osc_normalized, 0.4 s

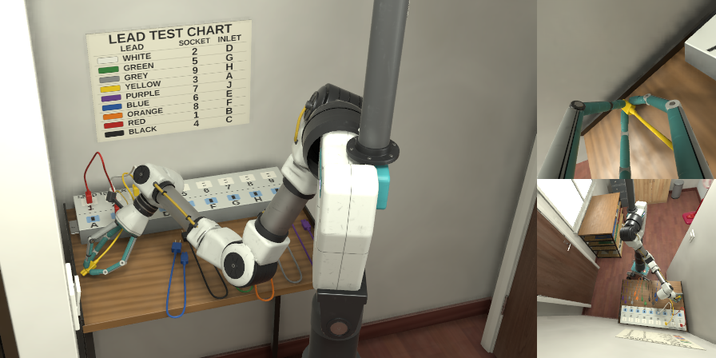R 602 -361 852, 64 32 -70, -52 -49 -70, 12, tips 0 -8 196, 14 4 197, -15 4 198. Base. Camera 118 1087 2116, 2 -83 -56, -100 -5 3

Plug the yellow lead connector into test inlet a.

[-0.087, -0.032, 0.243, -0.388, -0.112, 0.446, 1.00, 0.000, 0.000, 0.000, -0.001, 0.006, 0.000, 0.000, 0.000, 0.000, 0.000, 0.000, 0.000]
